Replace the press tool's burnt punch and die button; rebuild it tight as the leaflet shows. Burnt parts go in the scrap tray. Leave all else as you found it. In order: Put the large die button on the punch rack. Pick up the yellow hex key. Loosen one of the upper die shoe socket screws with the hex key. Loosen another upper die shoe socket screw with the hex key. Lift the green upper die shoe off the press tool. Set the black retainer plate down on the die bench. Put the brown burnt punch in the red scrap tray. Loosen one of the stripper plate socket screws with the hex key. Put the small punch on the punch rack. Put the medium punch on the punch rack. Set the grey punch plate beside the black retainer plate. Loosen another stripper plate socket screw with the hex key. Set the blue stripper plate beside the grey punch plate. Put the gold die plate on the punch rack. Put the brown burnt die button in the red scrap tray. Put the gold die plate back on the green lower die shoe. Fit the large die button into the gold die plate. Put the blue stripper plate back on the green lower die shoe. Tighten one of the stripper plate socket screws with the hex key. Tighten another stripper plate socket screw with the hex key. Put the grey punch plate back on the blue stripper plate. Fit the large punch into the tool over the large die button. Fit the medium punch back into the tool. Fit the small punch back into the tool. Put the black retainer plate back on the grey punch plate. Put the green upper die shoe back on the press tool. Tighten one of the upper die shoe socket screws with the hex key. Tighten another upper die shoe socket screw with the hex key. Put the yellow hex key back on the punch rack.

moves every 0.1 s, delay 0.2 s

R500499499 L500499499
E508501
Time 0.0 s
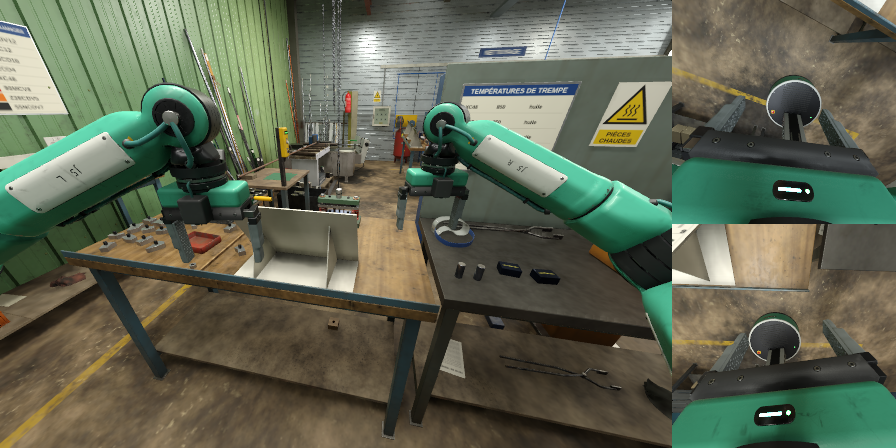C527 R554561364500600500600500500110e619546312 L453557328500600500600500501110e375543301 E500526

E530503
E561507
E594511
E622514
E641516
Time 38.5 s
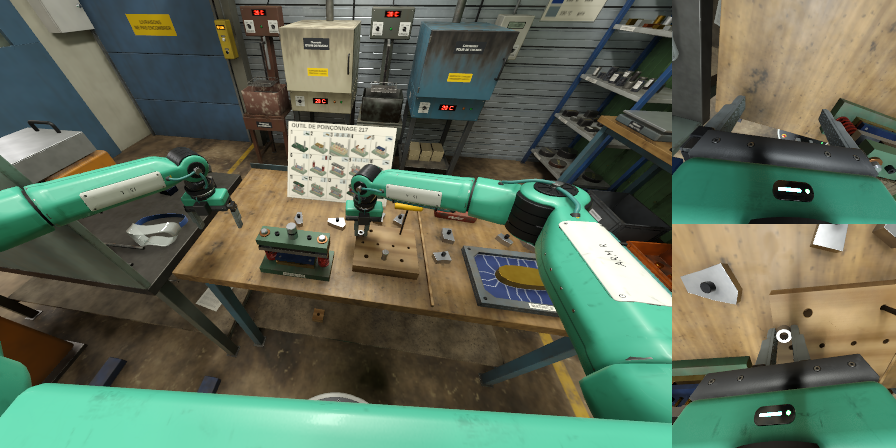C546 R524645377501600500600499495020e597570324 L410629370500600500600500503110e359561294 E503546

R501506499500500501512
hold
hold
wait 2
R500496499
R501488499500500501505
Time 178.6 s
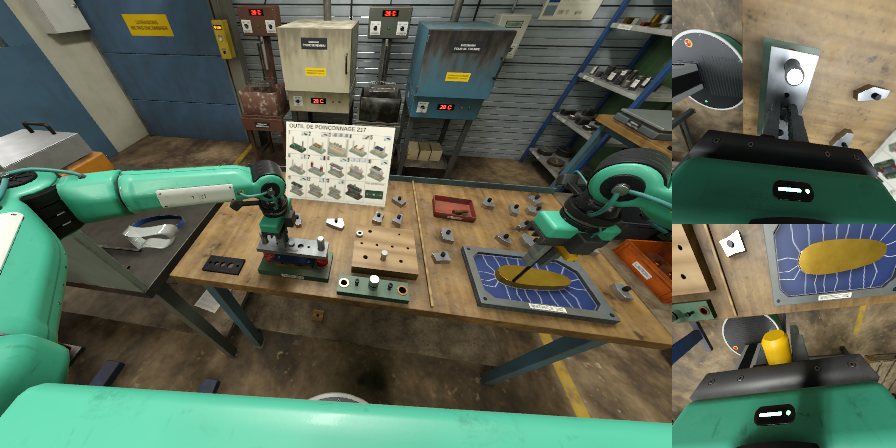C546 R610603319500600500600500493019e664554243 L462628353500600499514501599012e379560315 E503546

L499482499e499490500
Re500497501 L499474499e499485499
L499469499
L499471499
L499481500
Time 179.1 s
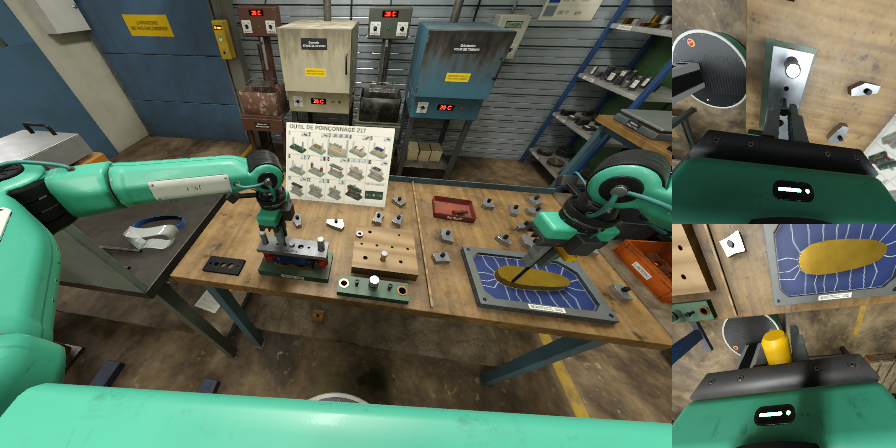C546 R610604319500600500600500493019e664554243 L462621353500600499514501599012e379557315 E503546

hold
L499499499
hold
L501497498
L514485498
L529473498
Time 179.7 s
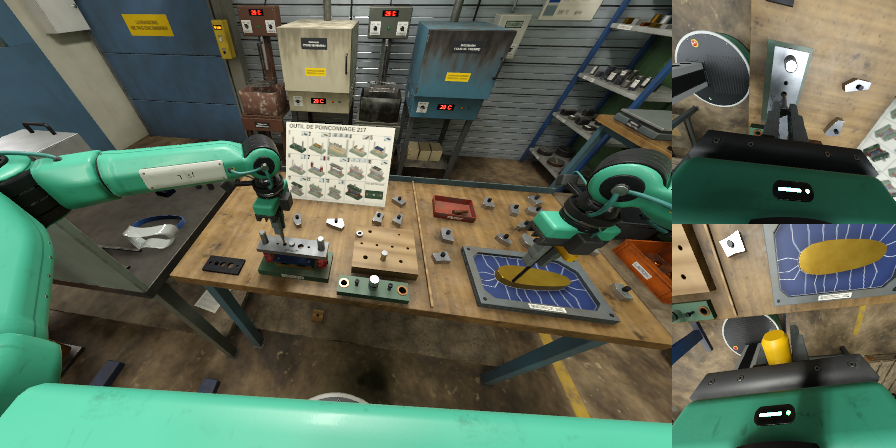C546 R610604319500600500600500493019e664554243 L462614353500600499514501599012e379553314 E503546

L542472497
L549478496
L552485496e544488522
L552492496
L552503496
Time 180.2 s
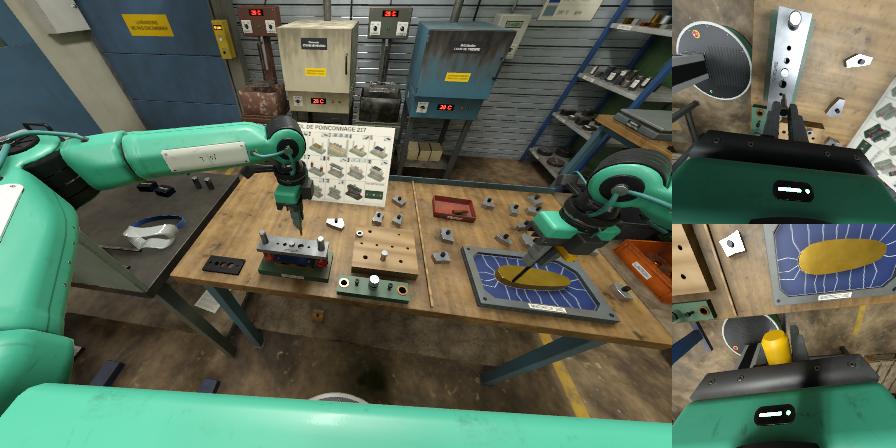C546 R610604319500600500600500493019e664554243 L479604353500600499514501599012e392548323 E503546

L551511496
L550517496
L549519496
L549520496
L549520496
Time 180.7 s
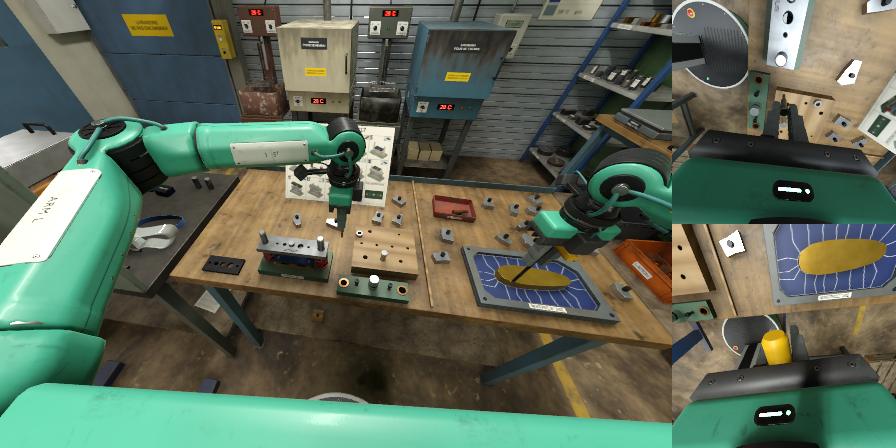C546 R610603319500600500600500493019e663554243 L507606351499600499514502599012e417548332 E503546

L549520496
L549521496
L548522496
L546523497
L534525498
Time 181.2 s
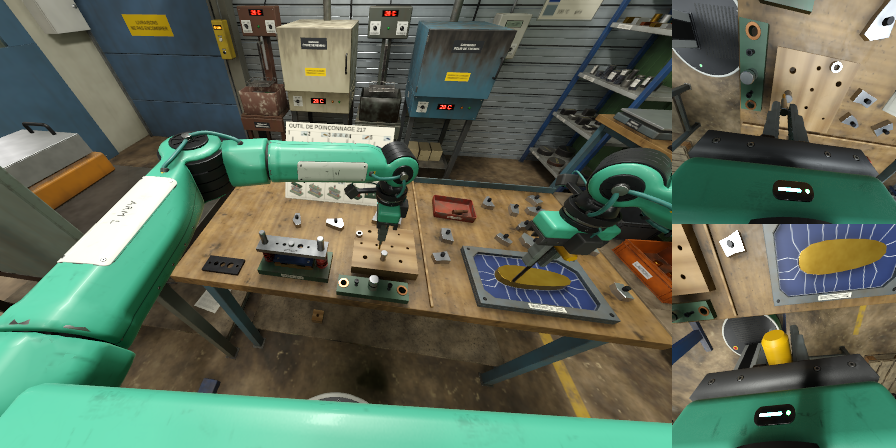C546 R609603319500600500600500493019e663554243 L534617350499600499514501599012e443555335 E503546

L520525498
L507516499
hold
hold
hold
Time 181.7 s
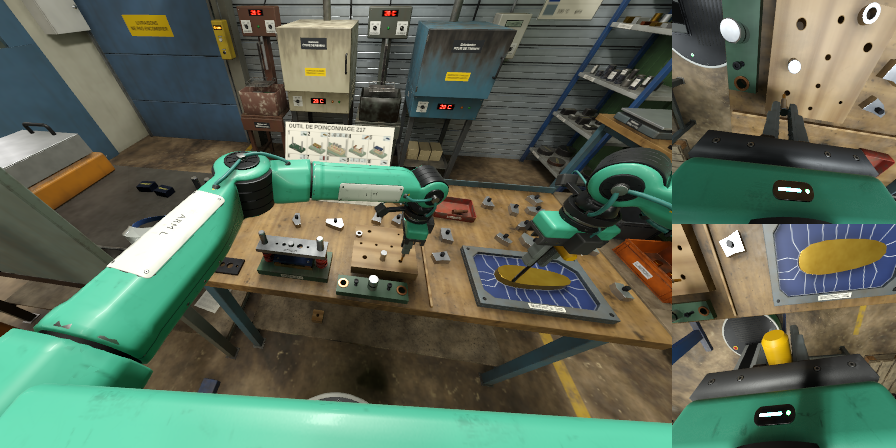C546 R609604319500600500600500493019e663554243 L550630349500600499514501599012e459562333 E503546

L499499499
hold
hold
hold
hold
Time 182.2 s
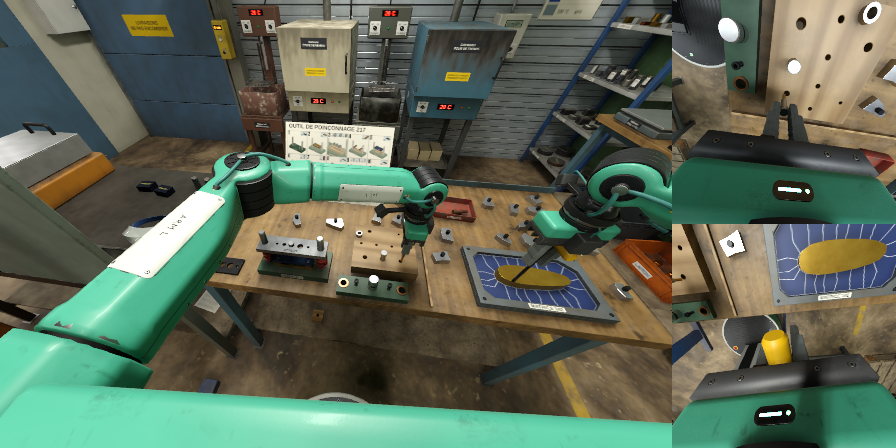C546 R609603319500600500600500493019e663554243 L550630349500600499514501599012e459562333 E503546

hold
L499499502500500499500
L500500504
L500506503501499499500
L500512500
L499516499
L499515499
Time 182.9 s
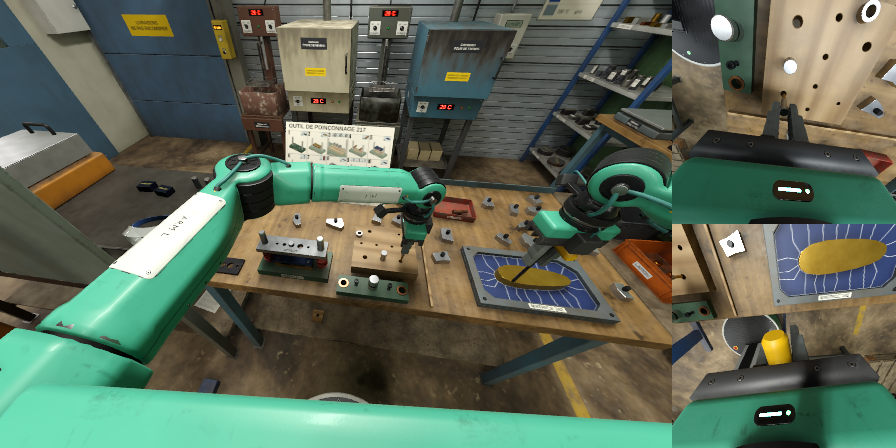C546 R609603319500600500600500493019e663554243 L550632351501600500513500599012e460563333 E503546

L499513498
L499509499
L499505499
hold
hold
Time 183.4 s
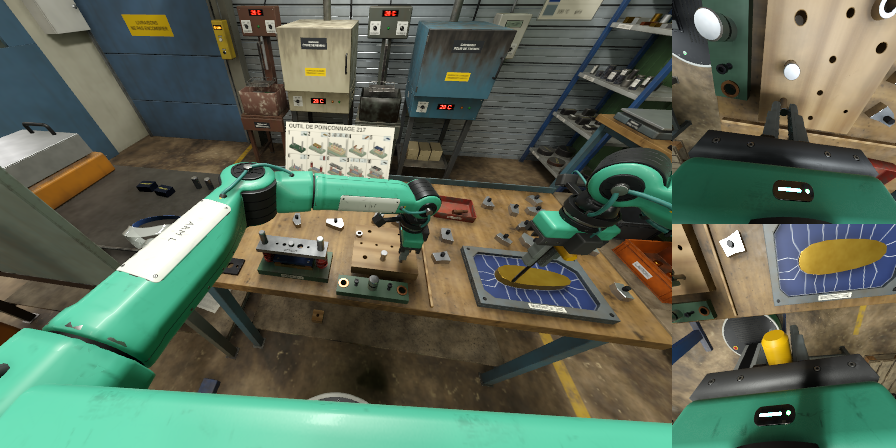C546 R609603319500600500600500493019e663554243 L550639351501600500513500599012e460567333 E503546

hold
L499499499500500500514
L499499499500500500512
hold
hold
hold
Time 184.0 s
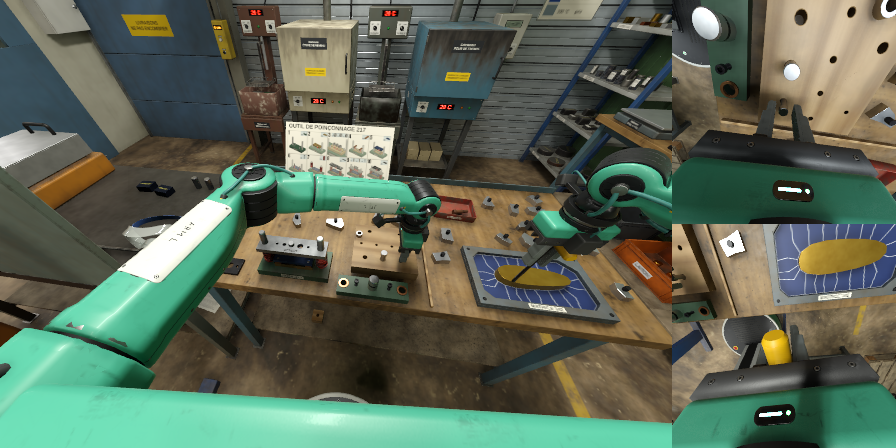C546 R609603319500600500600500493019e663554243 L550639351500600500513500599024e460568333 E503546

hold
L499493498
L496486496500501500504
L483476498
L467470500
L453472501
L447478501
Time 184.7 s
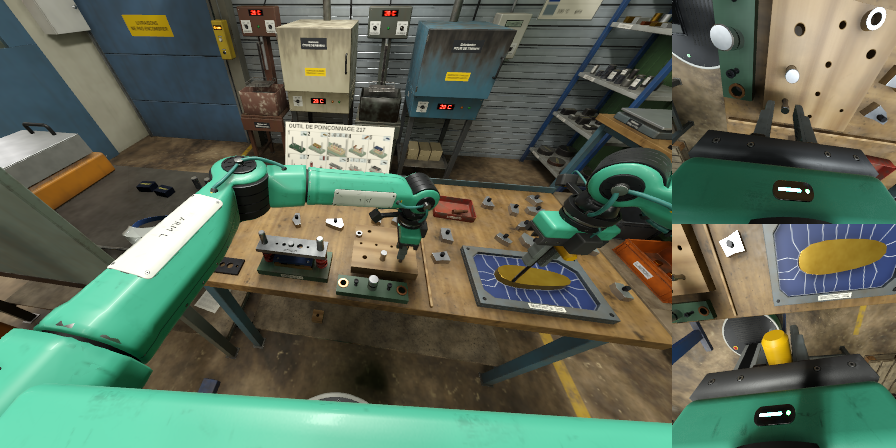C546 R609604319500600500600500493019e663554243 L545632350500600500514500599028e457564334 E503546

L445482502
L445483502500500500504e450486498
L445483501
L445482501
L444483501
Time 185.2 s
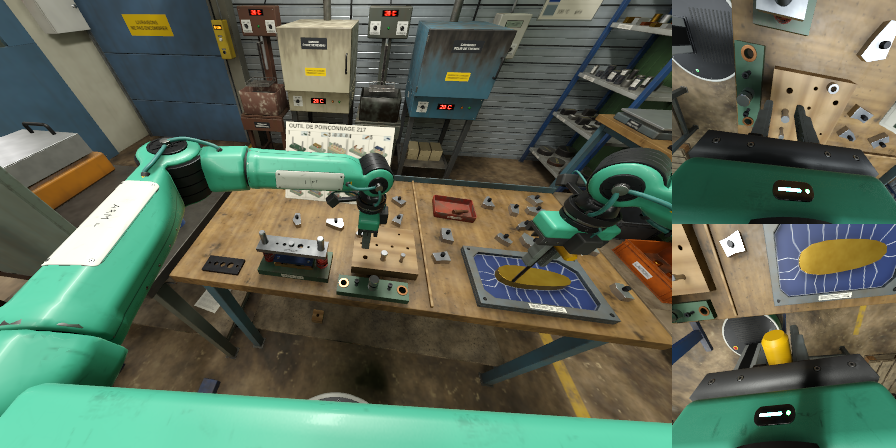C546 R609603319500600500600500493019e663554243 L518621351501600500514499599032e430556335 E503546

L444485502
L443491502
L443497502499500501503
L444505501
L447512501500500501495e460505479
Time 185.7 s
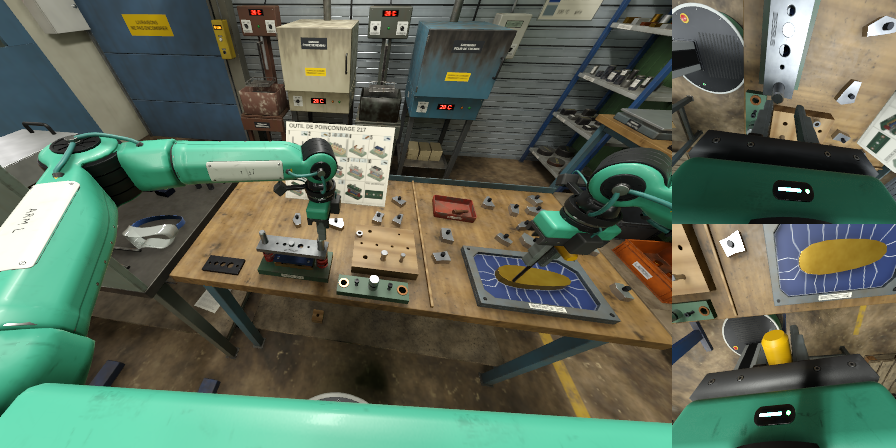C546 R610603319500600500600500493019e663554243 L489615352501600500514500599032e402552328 E503546

L458519501e470506483
Re500501503 L473521500
L487515499
hold
hold
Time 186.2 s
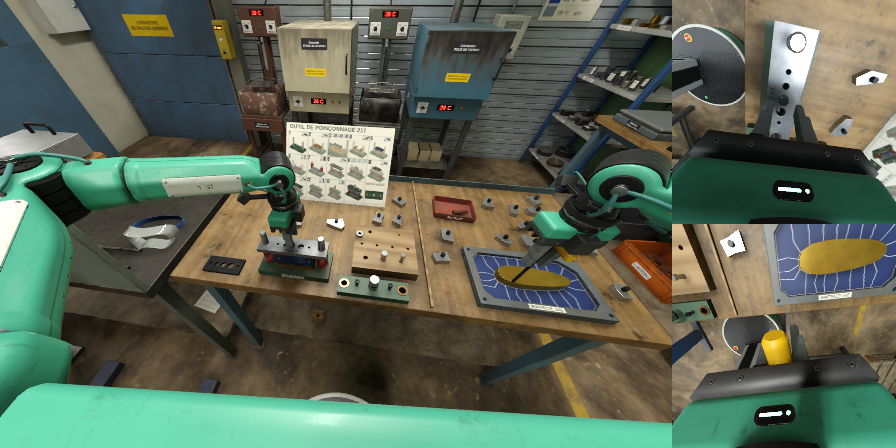C546 R610604319500600500600500493019e664554243 L468624353500600500514500599030e384555318 E503546

hold
hold
hold
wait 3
L499506499
L499513499
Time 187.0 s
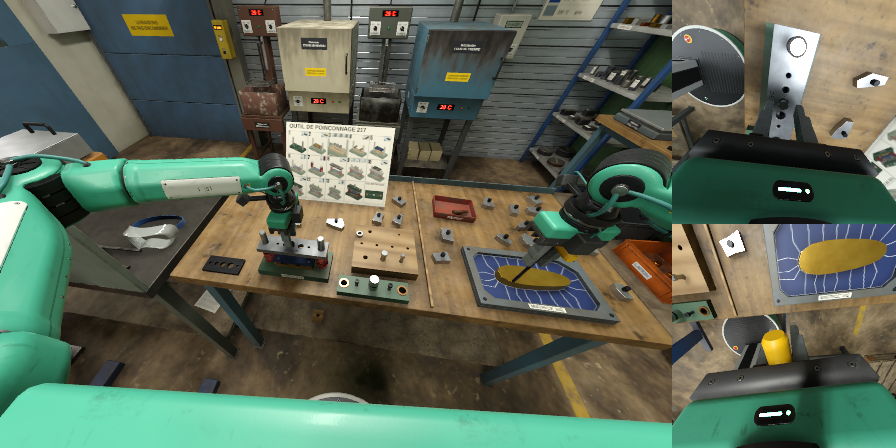C546 R610604319500600500600500493019e664555243 L468624353500600500514500599030e383556318 E503546

L499512499
L500507499
hold
hold
L499499499500499500469
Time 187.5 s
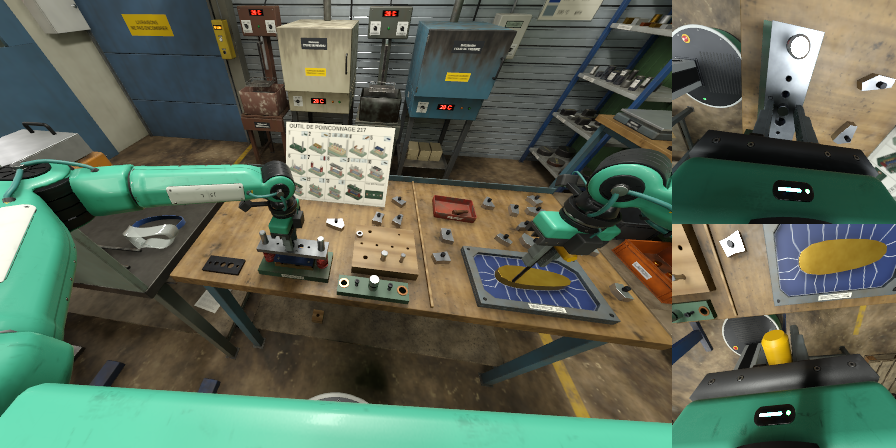C546 R610604319500600500600500493019e664555243 L468629353500600500514500599030e384558318 E503546

hold
hold
hold
hold
L499496499
L499492499
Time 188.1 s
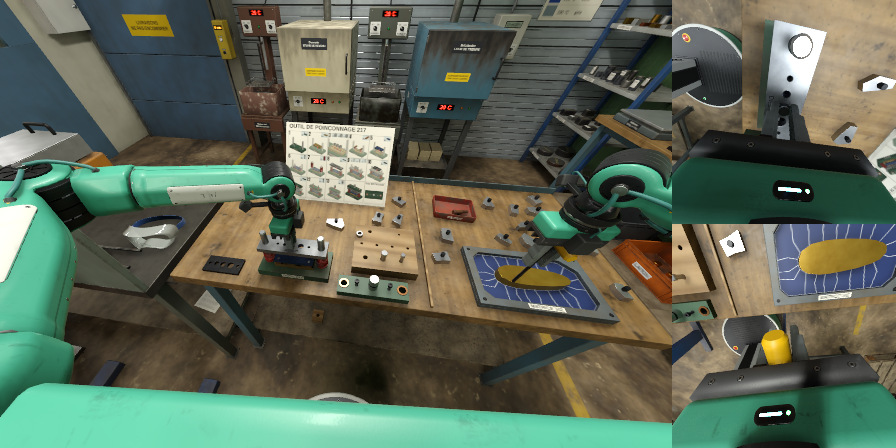C546 R610604319500600500600500493019e664555243 L468629353500600499513501599016e384558318 E503546

L499482500
L499473500
L498469499
L498471499
L499481499
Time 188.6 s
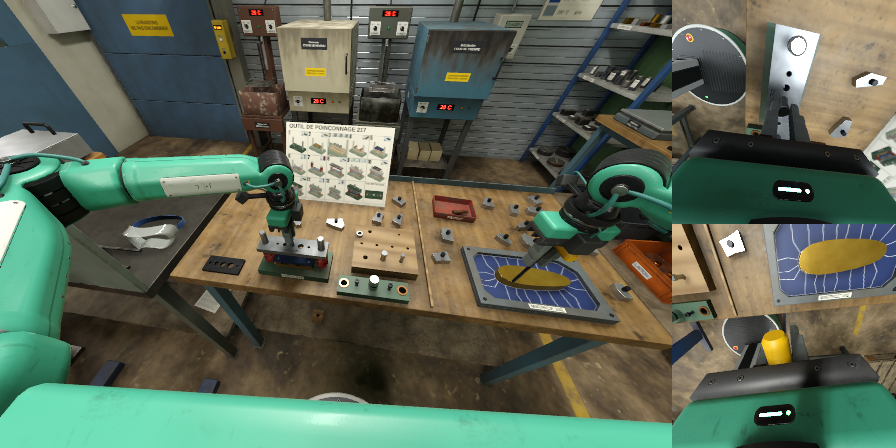C546 R610604319500600500600500493019e664555243 L468620353500600499513501599016e383555318 E503546

hold
hold
hold
L511483500
L525468500e522481512
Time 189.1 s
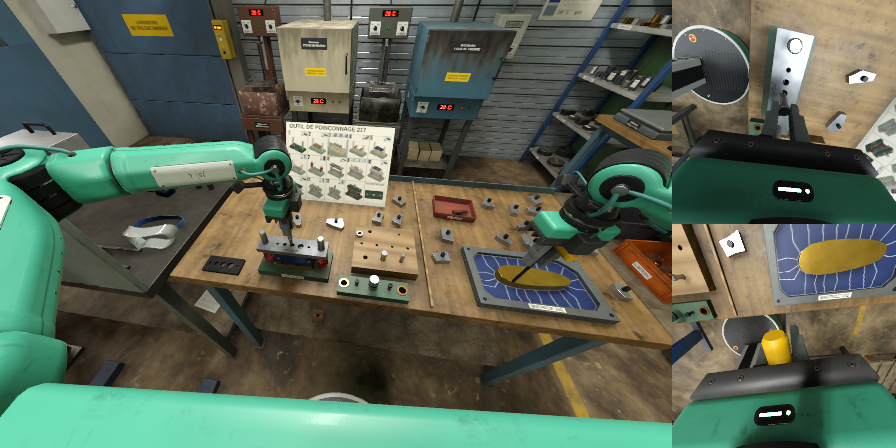C546 R610604319500600500600500493019e664555243 L468614352500600499513501599016e383552317 E503546

L538466499
L545474499
L549485500
L549498500
L546514499
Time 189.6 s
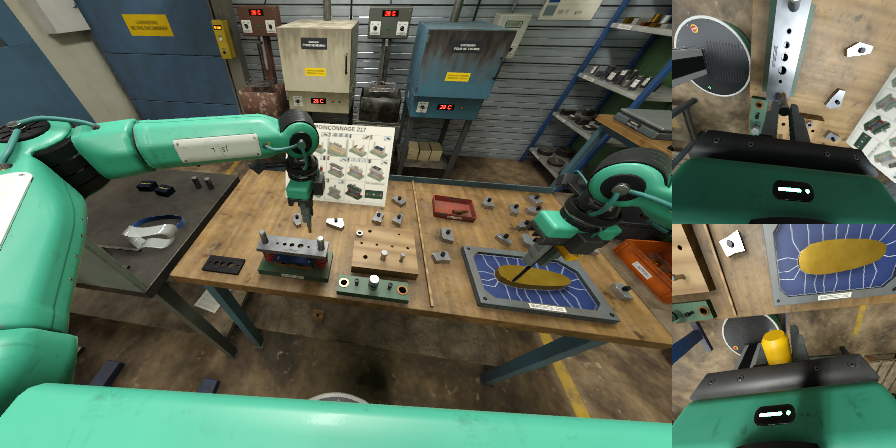C546 R610603319500600500600500493019e663554243 L485601353500600499513501599016e395545324 E503546

L541526499
L538532499
L538534499
L537535499
L535536499
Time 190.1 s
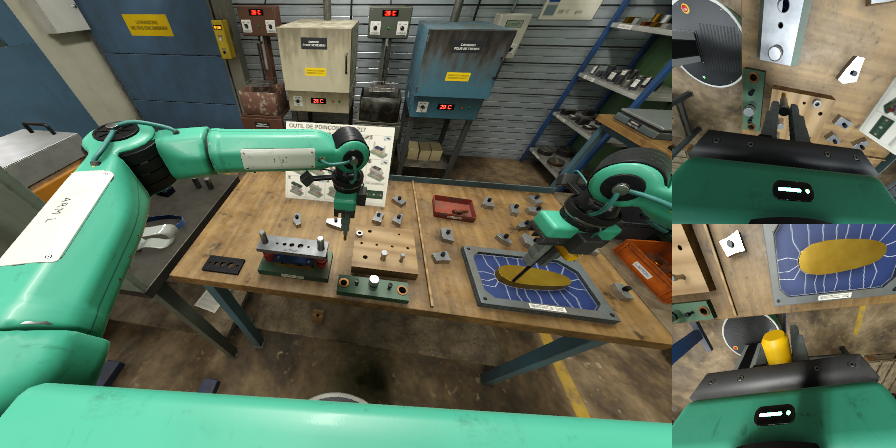C546 R610603319500600500600500493019e663554243 L509612354500600499513501599016e417549332 E503546

L526533499
L515528499e516514501
L504517499
L500505499
hold
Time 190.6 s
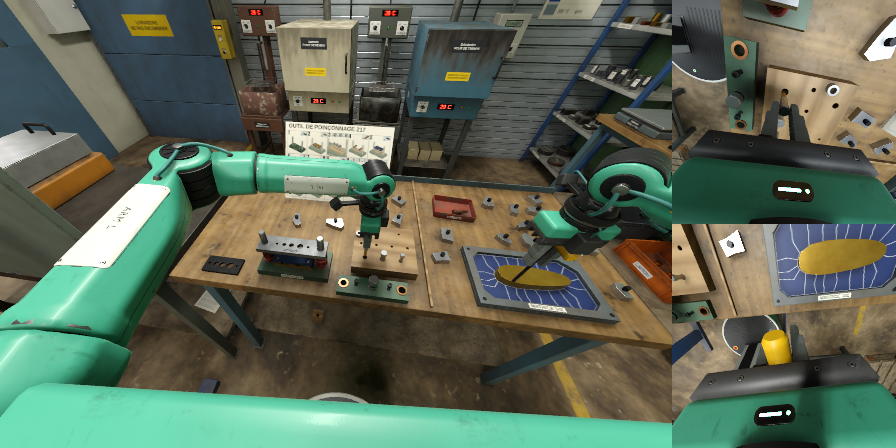C546 R609604319500600500600500493019e663555243 L523629354500600499513501599016e433559335 E503546

hold
L499499499
hold
hold
hold
hold
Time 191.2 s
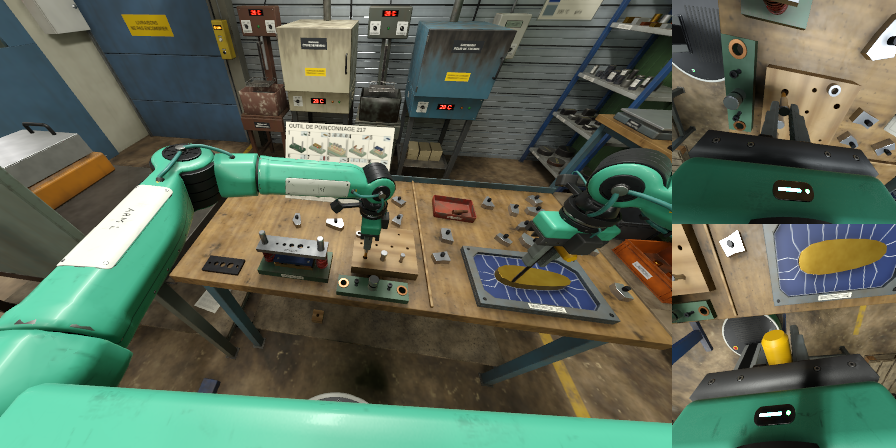C546 R609604319500600500600500493019e663554243 L523630354500600500513500599016e434559335 E503546

L499506500500500499500
L499513500
L499517500500500499500
L499515500
L499513500
L499509499501500499500
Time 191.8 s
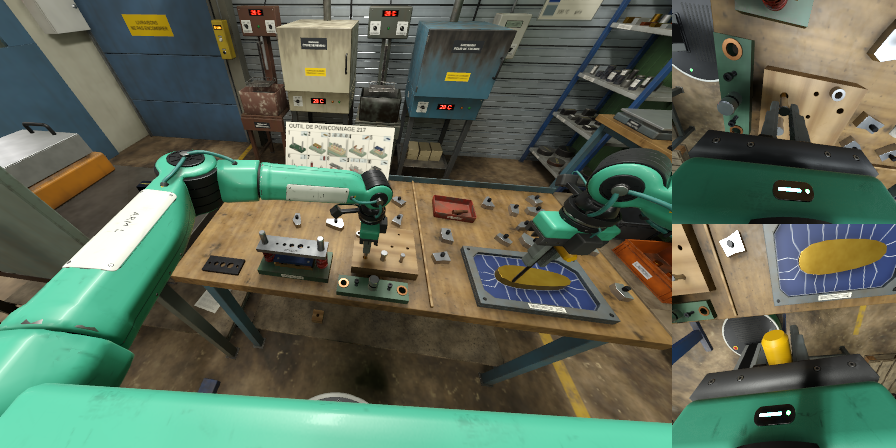C546 R609604319500600500600500493019e663554243 L523636354501600499513500599016e434562335 E503546

L499505499
hold
hold
L499499499500500500514
L499499499500500500512
hold
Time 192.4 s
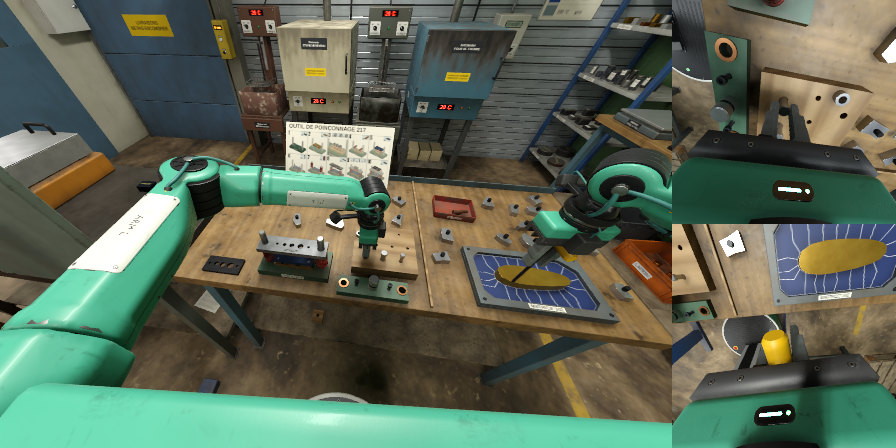C546 R609604319500600500600500493019e663554243 L523639354502600500513500599016e434565335 E503546

hold
hold
hold
hold
hold
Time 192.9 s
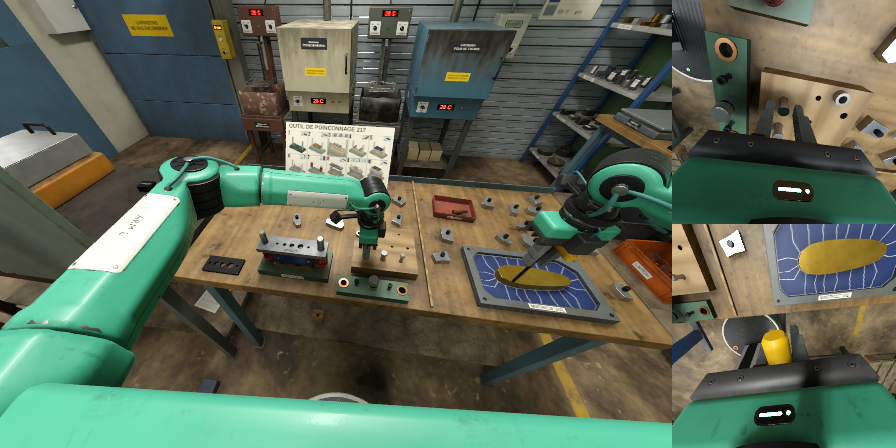C546 R609604319500600500600500493019e663554243 L523639354502600500513500599028e434565335 E503546

L499494498500501500500
L496486497500501500508
L485473498
L472463498500500500512
L461462499
L454467499500500500512
L452470499
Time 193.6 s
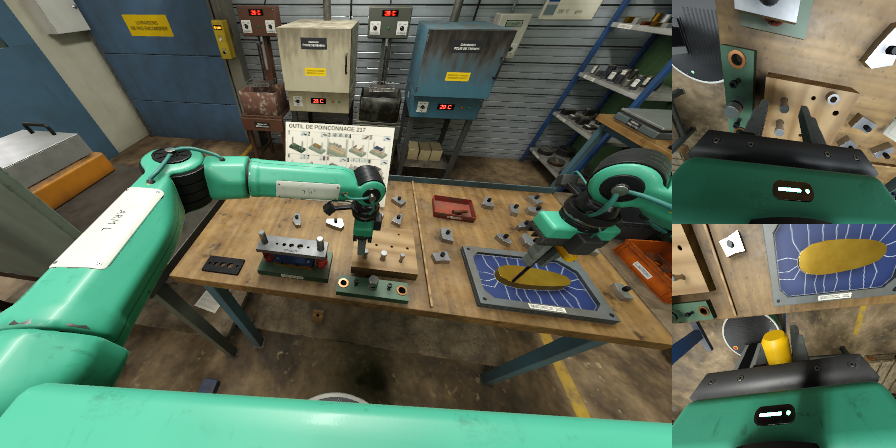C546 R609604319500600500600500493019e663554243 L517629354502600500514500599047e427559334 E503546

L450473498499500501511
L447483498e455488484
L445495499
L444506499
L447514498
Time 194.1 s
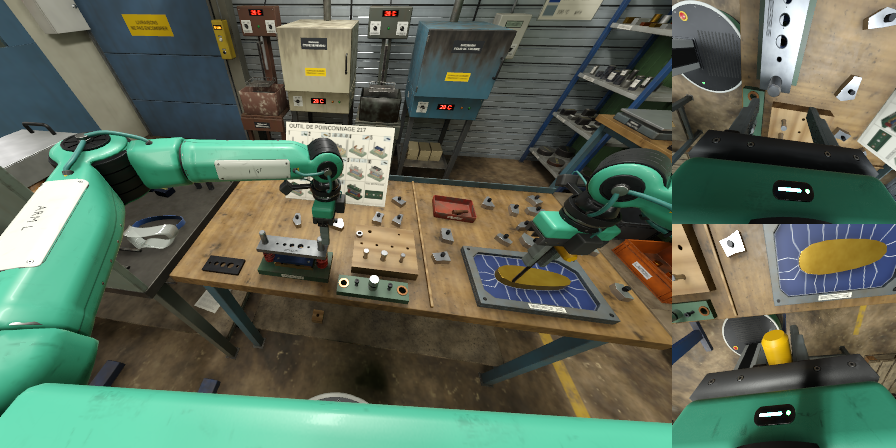C546 R610604319500600500600500493019e663555243 L492615353501600500514500599070e403551328 E503546

L460521498
L475523499
L488516498500500501500
L496505499
hold
